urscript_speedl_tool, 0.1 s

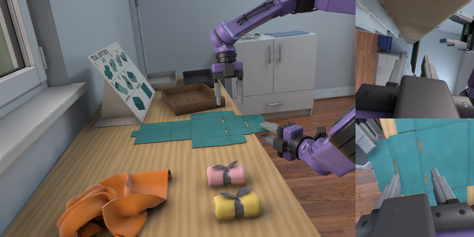R 138 307 931, -1 97 -26, -100 0 3, 60. L 234 392 848, -45 0 90, 0 -100 0, 30. Base. Camera 1172, -4 35 93, 99 11 0

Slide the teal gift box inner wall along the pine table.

speedl(in_tool([0.000, 0.000, 0.000, 0.00, 0.00, 0.00]), a=5) # right
rq_move(92) # right
speedl(in_tool([0.000, 0.000, 0.000, 0.00, 0.00, 0.00]), a=5) # left
rq_move(174) # left
set_base([0.000, 0.000, 0.00])
